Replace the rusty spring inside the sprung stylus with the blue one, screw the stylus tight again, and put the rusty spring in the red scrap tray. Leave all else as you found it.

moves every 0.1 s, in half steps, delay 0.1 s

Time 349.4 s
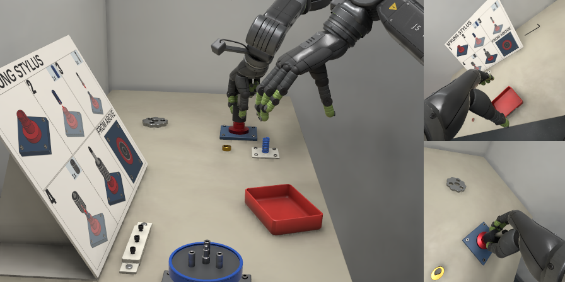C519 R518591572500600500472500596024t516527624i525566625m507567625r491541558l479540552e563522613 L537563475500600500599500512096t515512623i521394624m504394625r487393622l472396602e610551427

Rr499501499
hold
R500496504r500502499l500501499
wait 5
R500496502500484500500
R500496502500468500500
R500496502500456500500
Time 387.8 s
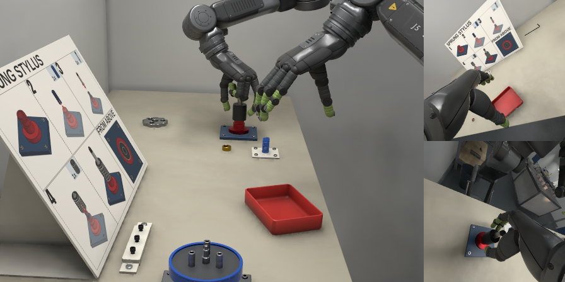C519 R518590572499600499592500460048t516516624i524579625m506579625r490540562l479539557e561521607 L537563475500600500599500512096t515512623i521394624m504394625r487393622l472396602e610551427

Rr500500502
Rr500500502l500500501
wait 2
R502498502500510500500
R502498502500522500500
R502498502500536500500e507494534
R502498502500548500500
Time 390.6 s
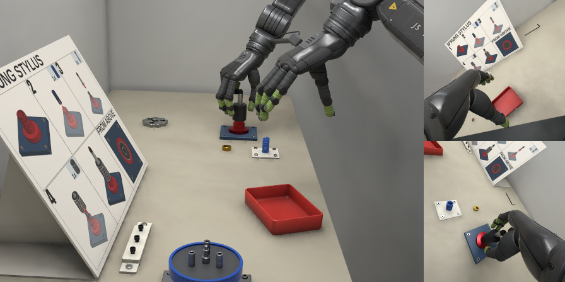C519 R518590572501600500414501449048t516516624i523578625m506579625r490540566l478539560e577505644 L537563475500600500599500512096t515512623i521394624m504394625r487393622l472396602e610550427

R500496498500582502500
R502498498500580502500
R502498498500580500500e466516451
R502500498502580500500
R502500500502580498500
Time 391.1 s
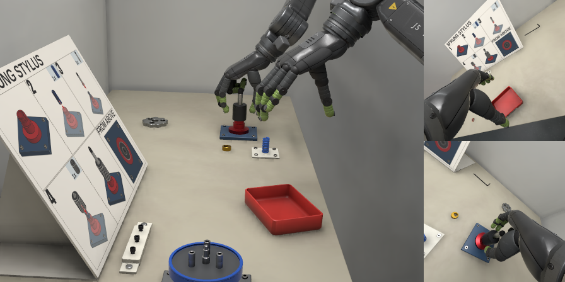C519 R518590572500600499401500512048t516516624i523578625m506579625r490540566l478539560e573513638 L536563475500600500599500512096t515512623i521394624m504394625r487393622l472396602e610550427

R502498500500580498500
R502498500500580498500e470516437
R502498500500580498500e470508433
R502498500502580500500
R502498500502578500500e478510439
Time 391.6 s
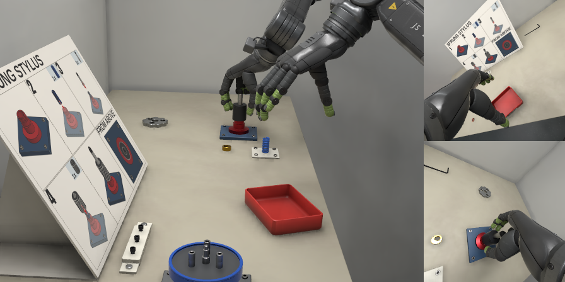C519 R518590573500600499429501570048t516516624i523578625m506579625r490540566l478539560e566516624 L536563475500600500599500512096t515512623i521394624m504394625r487393622l472396602e610550427

R504498500500572500500
R502498500500566500500
R502498500500554498500
R502498500500540498500
R502498502500524500500
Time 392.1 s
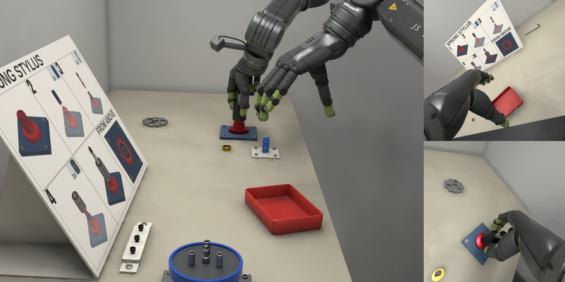C519 R518590573500600499474501597048t516516624i523578625m506579625r490540566l478539560e562520613 L537563474500600500599500512096t515512623i521394624m504394625r487393622l472396602e610551427

hold
hold
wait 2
R502500500
hold
hold
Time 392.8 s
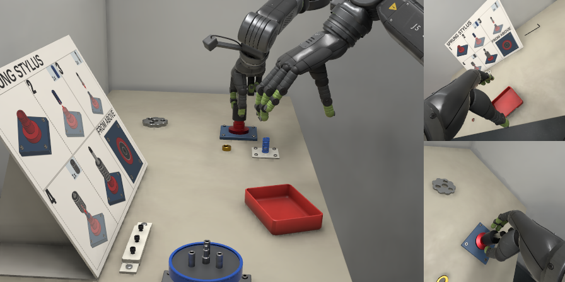C519 R518590573500600499489501599048t516516624i523578625m506579625r490540566l478539560e562521611 L537563475500600500599500512096t515512623i521394624m504394625r487393622l472396602e610551427

hold
Rt499502500i500497500m500497500
Rt499505500i500495500m500495500
Ri500495500m500495500
Rt500504500i500495500m500495500
Rt500503500i500495500m500495500
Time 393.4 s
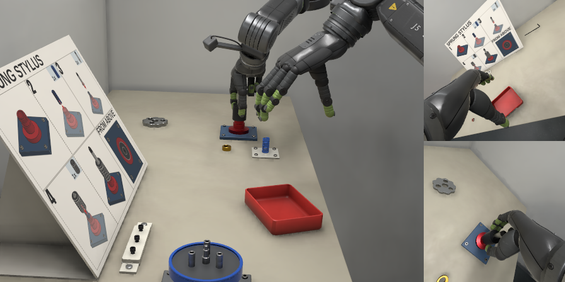C519 R518590573500600499488501599039t515520624i523573625m506574625r490540566l478539560e562521611 L537563475500600500599500512096t515512623i521394624m504394625r487393622l472396602e610551427

Rt500503500i500495500m500495500
Rt500503500i500495500m500495500
Rt500504500i500495500m500495500
Rt500504500i500495500m500495500
Rt500503499i500498499m500498499
Rt501510498i499495499m500495498r500500498l501500498
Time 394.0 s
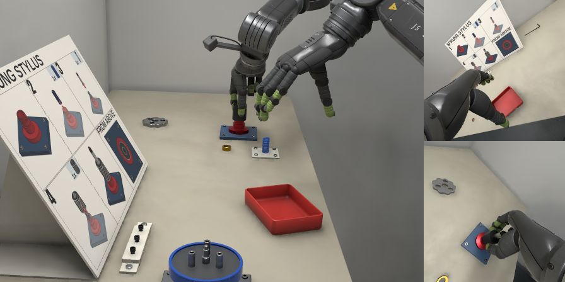C519 R518590573500600499488501599029t515523624i524566626m506567626r490540566l478539560e562521611 L537563475500600500599500512096t515512623i521394624m504394625r487393622l472396602e610551427

Rt502518495i499492497m500492496r500500497
Rt502520495i499491497m500491496l501500497
Rt502520495i499489497m500490496r500500497l501500497
Rt501519495r500500497
Rl501500498
Rr500500497l500500498
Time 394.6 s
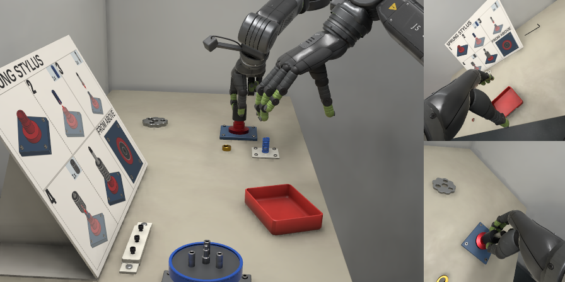C519 R518590573500600499488501599026t515525624i524566625m506566625r490540561l479539556e562521611 L537563475500600500599500512096t515512623i521394624m504394625r487393622l472396602e610551427

hold
R500498500500492500500r500501497l500500498
R502498500500478500500
R502498500500464500500l500501498
R502498500500458500500e503484522
R502496500500456500500t502519495r500501499
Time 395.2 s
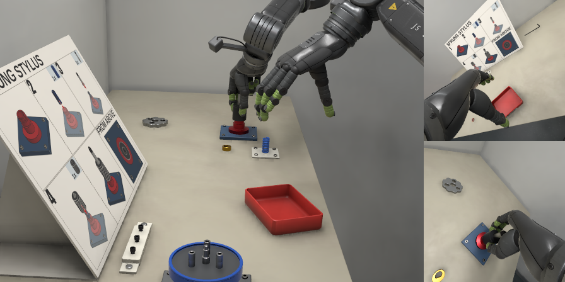C519 R518590573500600499473501596026t515525624i524566625m506566625r490541557l479540552e562520613 L537563475500600500599500512096t515512623i521394624m504394625r487393622l472396602e610551427

R502496500500456500500
R502496500500458500500r500501499l500501499
R502496500500458500500
R502496502500458500500
R502496502500456502500r499502499l500501500e509484528
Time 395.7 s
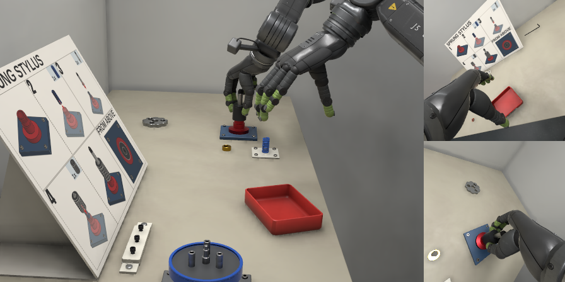C519 R518590572500600500442501581026t515525624i524566625m506566625r490542556l478541551e564517619 L536563475500600500599500512096t515512623i521394624m504394625r487393622l472396602e610551427

R502496502500456502500
R502498502500458500500
R502498502500458500500
R502496502500458500500
R502496502500458500500
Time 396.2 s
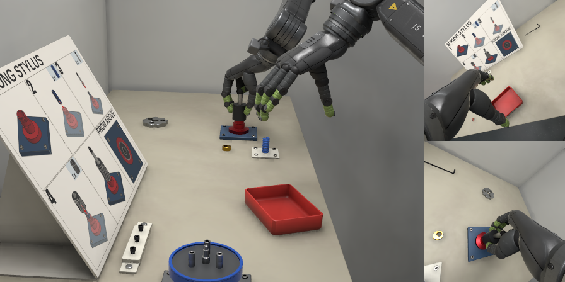C519 R518590572500600500417500556026t516525624i524566625m506566625r490543556l478542551e567514627 L537563475500600500599500512096t515512623i521394624m504394625r487393622l472396602e610551427

R502496500500458500500e515486531
R502496500498458502500
R502496500498456502500
R502496502500458500500
R502496500500458500500
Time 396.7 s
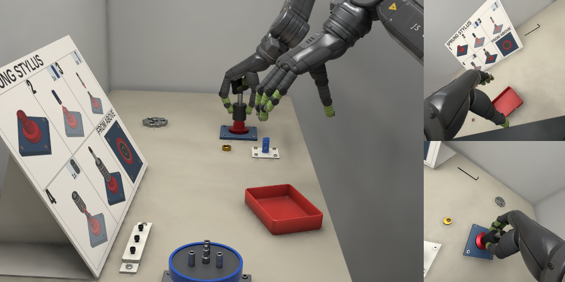C519 R518590572500600499403500525026t516525624i524566625m506566625r489543556l478542551e570512634 L536563475500600500599500512096t515512623i521394624m504394625r487393622l472396602e610551427

R502496500500458500500e517488527
R502496500500456502500
R502496502500458502500
R502496502500458500500t500519495m500492498
R502496502498458500500
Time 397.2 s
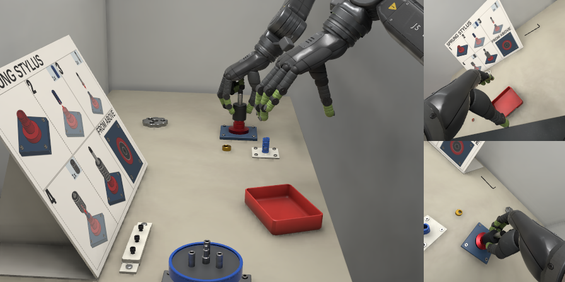C519 R518590572500600500400500490026t516525624i524566625m506566625r490543556l478542551e574510640 L536563475500600500599500512096t515512623i521394624m504394625r487393622l472396602e610550427

R502496502498458500500e512486514
R502496502500458500500
R502496502500458500500
R502498502500458500500
R502498502500458500500
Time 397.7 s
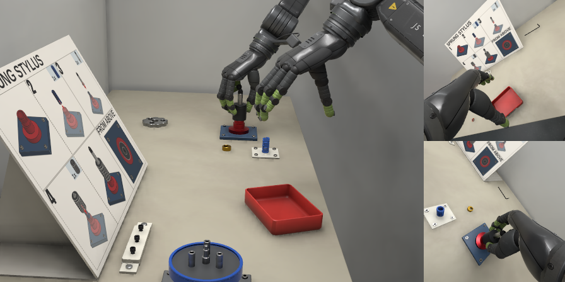C519 R518590572500600500410500457026t516525624i524566626m506567626r490543556l478542551e577507644 L536563475500600500599500512096t515512623i521394624m504394625r487393622l472396602e610550427

R502496502500456500500e500484500
R502498502500456500500m500490496e500494500
R502498502500458500500e502504504 Le498500500
R502496502500458500500
R502496502500458500500
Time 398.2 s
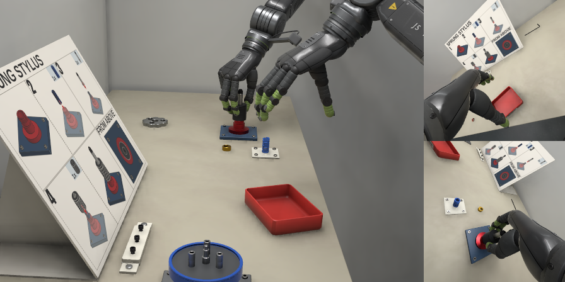C519 R518590572500600500430500428026t516525624i524566626m506566626r489543556l478542551e578505644 L536563475500600500599500512096t515512623i521394624m504394625r487393622l472396602e610550427

R502496502500458500500
R502496502500458500500
R502496502500456500500
R502496502500456498500
R502496502500456498500
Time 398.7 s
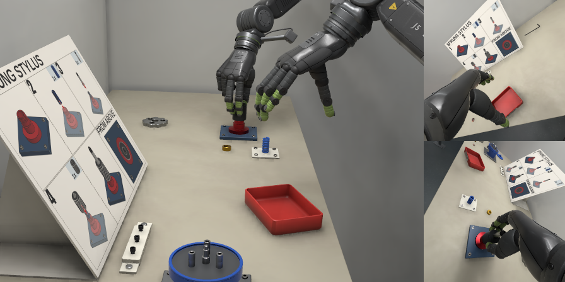C519 R518590572499600500455500411026t516525624i524566626m506566626r489543556l478542551e578510645 L537563475500600500599500512096t515512623i521394624m504394625r487393622l472396602e610550427

R502496502500458498500
R504496502498458500500
R504496502498456500500t499518495
R502496502500456500500e481512473
R502496502500456498500
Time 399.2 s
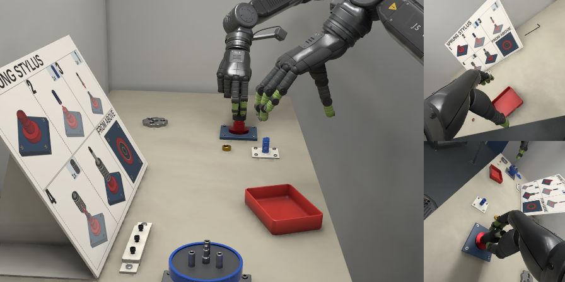C519 R518590572499600499488499401026t516526624i524566626m506567626r490543556l478542551e576517642 L536563475500600500599500512096t515512623i521394624m504394625r487393622l472396602e610550427

R502496502500456498500
R502496502500456500500
R502496502500456500500
R500496502502458500500
R500496500502458498500
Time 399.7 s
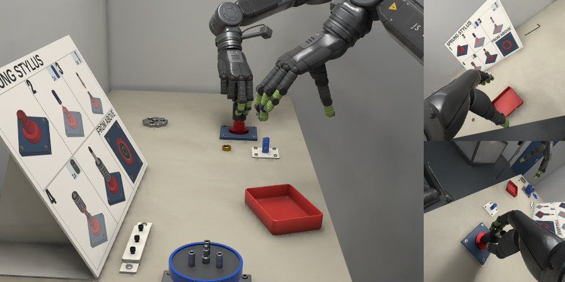C519 R518590572499600499527499404026t515526624i524566626m506567626r490543556l478542551e572519635 L537563475500600500599500512096t515512623i521394624m504394625r487393622l472396602e610550427

R500494500502458500500e476500455
R500494502500458500500
R502494502500456500500
R502494502500456498500
R502494502502456498500
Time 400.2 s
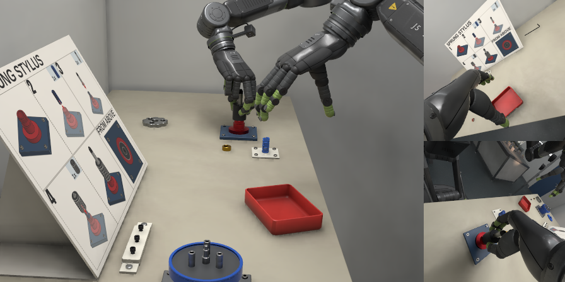C519 R519590572499600499555500417026t515526624i524566626m506567626r489543556l478542551e567520625 L537563475500600500599500512096t515512623i521394624m504394625r487393622l472396602e610551427

R502494502502458500500
R502494502502458500500
R502494502500458500500
R500494502500456500500e484492445
R500494502500456500500
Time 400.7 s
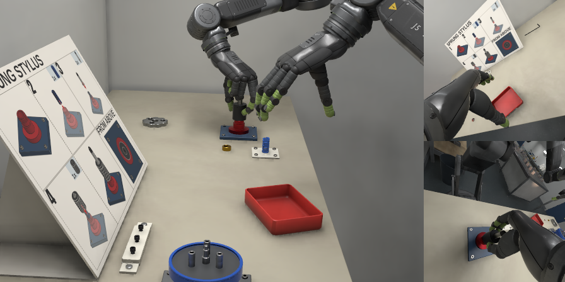C519 R519590572499600499582500443026t514526624i524566626m506567626r489543556l478542551e563521615 L537563475500600500599500512096t515512623i521394624m504394625r487393622l472396602e610550427

R500494502502464500500t502518495i498488496
hold
hold
R502494502
hold
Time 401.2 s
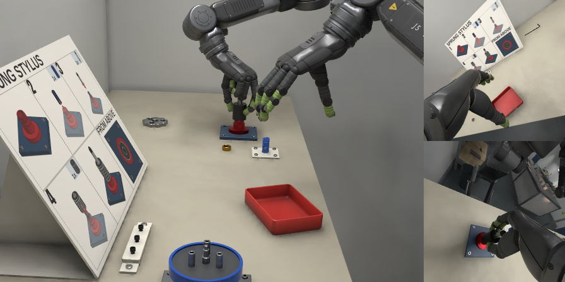C519 R519590572500600499592500460026t515526624i524567625m506567626r490543556l478542551e561521607 L537563474500600500599500512096t515512623i521394624m504394625r487393622l472396602e610550427

hold
Rt501513497i498491498m500492497
Rt500504499i499497499m500497499
Rt500499500i500501500m500501500
Rt500499500i500501500m500501500
Rt500498500i500501500m500501500
Rt500497500i500502500m500501500
Rt500494500i500506499m500506499r500499501l500499501
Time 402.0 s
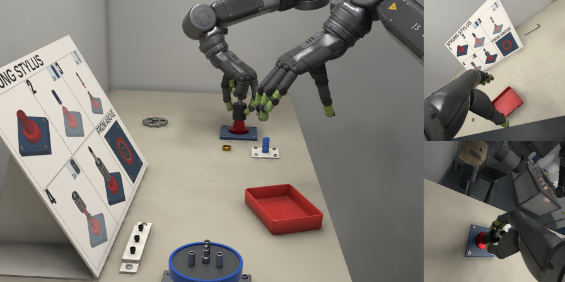C519 R518589572499600499592500460031t515524624i525569626m506570626r490543556l478542551e561520607 L536563475500600500599500512096t515512623i521394624m504394625r487393622l472396602e610550427

Rt500491500i499510499m500510499r500499502l500500503
Rt500493500i499508500m500508499r500498506l500499504
Rm500504500r500499504l501498506
Rr500498506
Ri500499500m500499500r500499505l501500502
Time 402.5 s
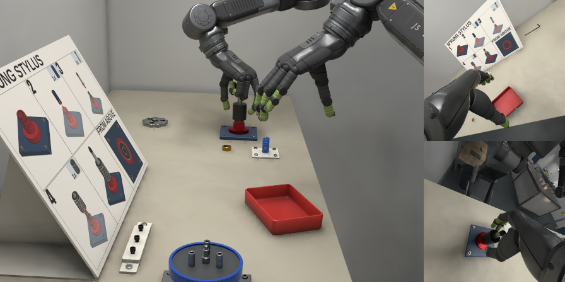C519 R518589572500600500592500460048t515516624i524579625m506579625r490541561l478540555e561520607 L536563475500600500599500512096t515512623i521394624m504394625r487393622l472396602e610550427

Rl501500502
hold
Rr500500501
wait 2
R502498500500512500500
R502498500500526500500
R502498502500542500500e511494542
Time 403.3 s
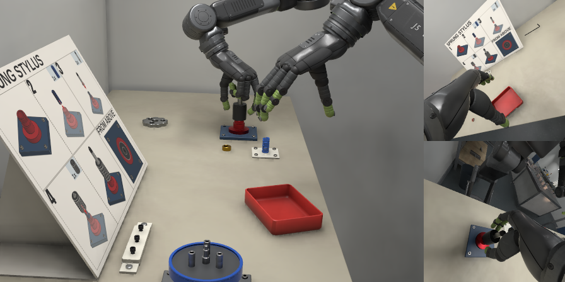C519 R518589572500600500591500458048t515515624i524578625m506579625r490540566l479539559e561520608 L537563475500600500599500512096t515512623i521394624m504394625r487393622l472396602e610550427

R502498502500552500500
R502498502500566500500
R504498502498576500500
R504496502498582500500e535490587
R502496502498586500500
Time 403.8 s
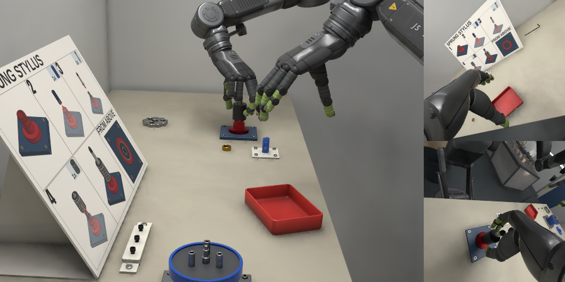C519 R518590572500600500564500423048t515515624i524578625m506579625r490540566l479539559e565520621 L537563475500600500599500512096t515512623i521394624m504394625r487393622l472396602e610550427

R500496500500584500500
R502498500498584500500e542482571
R502498500498584502500
R502498500500584502500
R502498500500582500500
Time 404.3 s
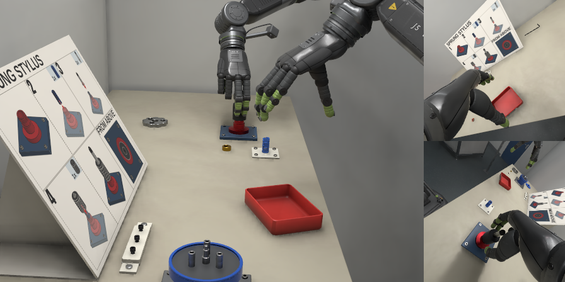C519 R518590572500600500507500400048t515515624i524578625m506578625r490540566l479539559e574516639 L537563475500600500599500512096t515512623i521394624m504394625r487393622l472396602e610551427

R502496498500580500500e513444520
R502496498498570500500e500430502
R502496498498556500500
R502496498500548500500
R504500498500546500500e492464486
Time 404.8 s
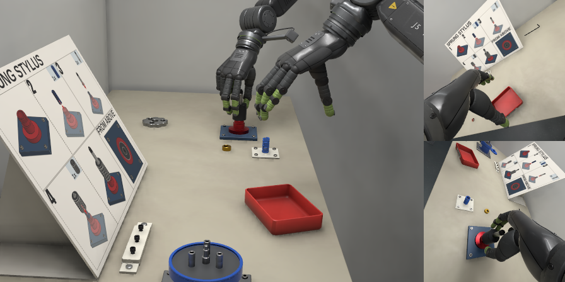C519 R518589572500600500447500415048t515515624i524578625m506578625r490540566l479539559e577503643 L537563475500600500599500512096t515512623i521394624m504394625r487393622l472396602e610550427

R504498498500548500500e502502502
R504500500500552500500e511542522
R500494500500558500500
R498496502500568500500
R498498500500578500500
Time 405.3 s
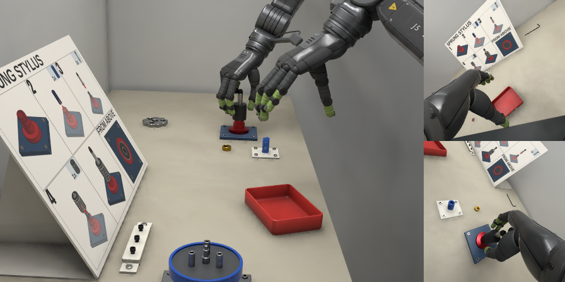C519 R519590572501600500419501441048t515515624i524578625m506578625r490540566l479539559e577504644 L537563475500600500599500512096t515512623i521394624m504394625r487393622l472396602e610551427

R500498498500584502500
R502496498500584502500
R502496498500584500500e468514455
R502498498500586500500
R502498498500586500500
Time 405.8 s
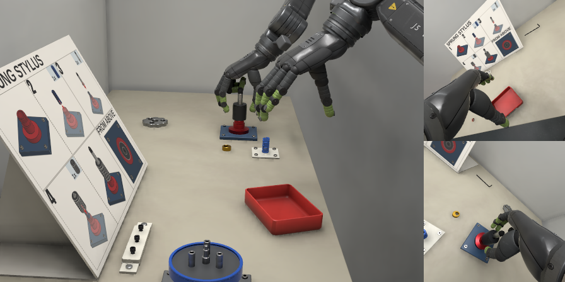C519 R518589572500600499400500508048t515515624i524578625m506578625r490540566l479539559e573511639 L537563475500600500599500512096t515512623i521394624m504394625r487393622l472396602e610551427

R504500500502586498500
R504498500502584498500e468516435
R504500500500584498500e468506431
R502498500500584498500
R502498500500584498500
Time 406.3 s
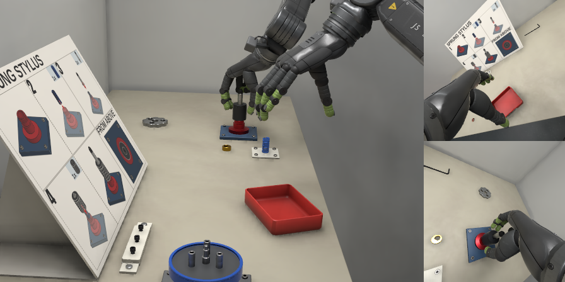C519 R518589573500600499428500570048t515515624i524578625m506578625r490540566l479539559e566515624 L536563475500600500599500512096t515512623i521394624m504394625r487393622l472396602e610550427

R502498500500584498500e482520439
R502500500500582500500
R502500500502570500500
R502500500502554500500
R502500500500538500500
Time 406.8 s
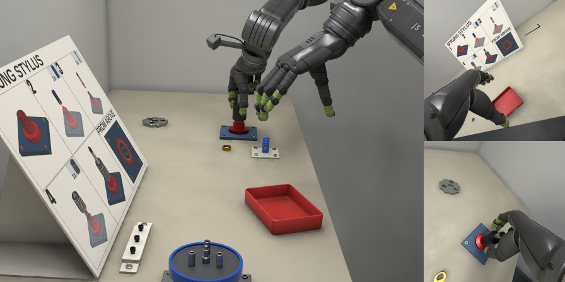C519 R518589573500600499481501598048t515515624i524578625m506578625r490540566l479539559e562519611 L536563475500600500599500512096t515512623i521394624m504394625r487393622l472396602e610551427

R502498502500526500500
hold
hold
hold
R502498500500500500500t500505500i500495500m500495500
hold
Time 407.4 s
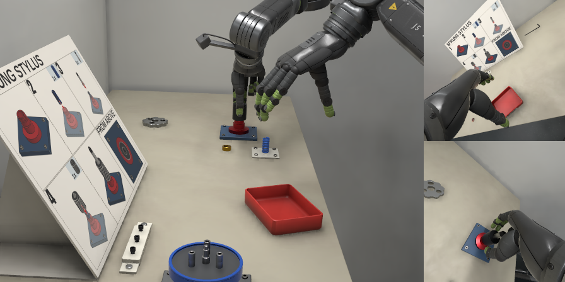C519 R518590573500600500506500600048t515515624i524578625m506578625r490540566l479539559e561521608 L537563475500600500599500512096t515512623i521394624m504394625r487393622l472396602e610551427

Ri500495500m500495500
Rt500504500i500495500m500495500
Ri500495500m500495500
Rt500503500i500495500m500495500
Rt500504500i500495500m500495500
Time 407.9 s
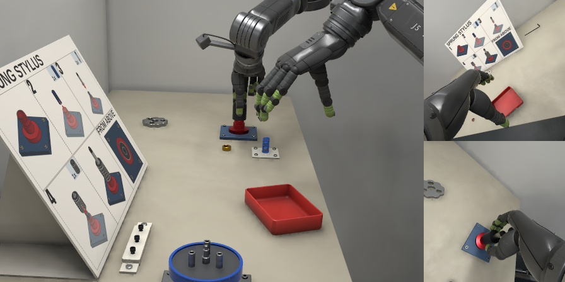C519 R518590572500600500506500600034t515521624i524570626m506571625r490540566l479539559e561521607 L537563474500600500599500512096t515512623i521394624m504394625r487393622l472396602e610551427

Rt500504500i500494500m500495500
Rt500504500i500499500m500498500
Rt500504499i500497499m500498499
Rt501512498i499494498m500495498r500500498l500500498
Rt502519495i498490497m500491496r500500497
Rt502519495i498490497l501500497
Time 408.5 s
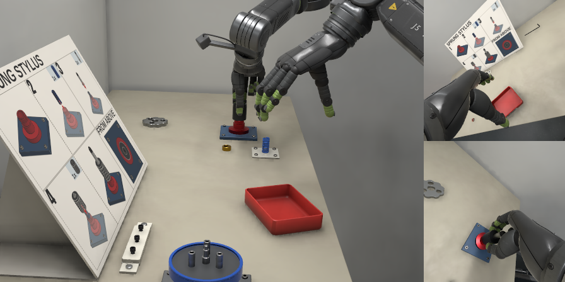C519 R518590573500600500506500600027t515525624i524567625m506567625r490540565l478539558e561521607 L537563475500600500599500512096t515512623i521394624m504394625r487393622l472396602e610551427

Rt502520494i498488497m499489496r500500497
Rr500500497l501501498
Rt502519495l500500498
Rr500500497l500500498
hold
R502498502498492500500r500501497l500501498
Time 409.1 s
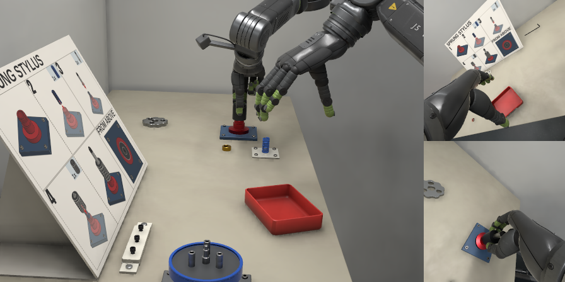C519 R518590573500600500506500600026t515525624i524566626m506566625r490540560l479540554e561521607 L536563475500600500599500512096t515512623i521394624m504394625r487393622l472396602e610551427

R502498502498482500500
R502498500500470500500
R500498500500460500500t501520494i499489497m500491497r500501498l500501498e501484518
R502498500500450500500
R502498500500444500500
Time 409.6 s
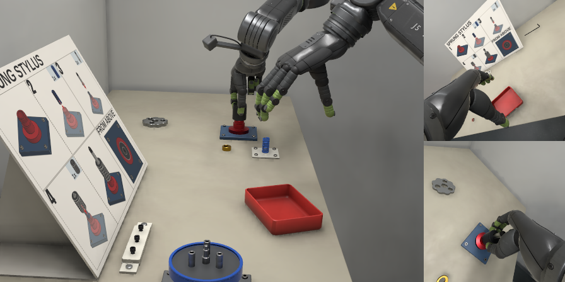C519 R518590573500600499485501599026t516525624i524566626m506566625r490541557l478541552e562520610 L537563475500600500599500512096t515512623i521394624m504394625r487393622l472396602e610551427

R502498502500438502500t500520495r500502499
R502498502500438502500
R502498502500438500500e513480542
R502498502500438500500
R502498502500438500500
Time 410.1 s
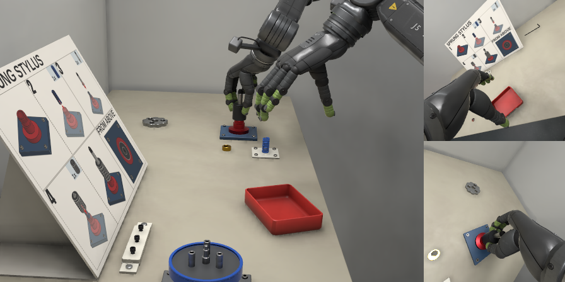C519 R518590572500600500444500583026t516525624i524566626m506565625r490543556l478542551e564516619 L537563475500600500599500512096t515512623i521394624m504394625r487393622l472396602e610551427

R502498502500438500500e518482547
R502498502500438500500
R502498502498438500500
R502498502498438500500
R502498502500438502500e525486543
